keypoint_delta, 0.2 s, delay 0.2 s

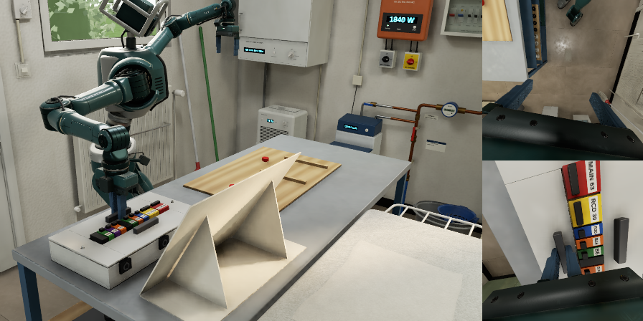R -308 547 1076, 0 100 0, 84 0 -54, 14. L -59 232 2166, 0 100 0, -70 0 72, 110. Base. Camera 624, 1 34 94, 100 -4 0

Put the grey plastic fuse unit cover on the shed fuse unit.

R500509501512499492489499506 L500500500
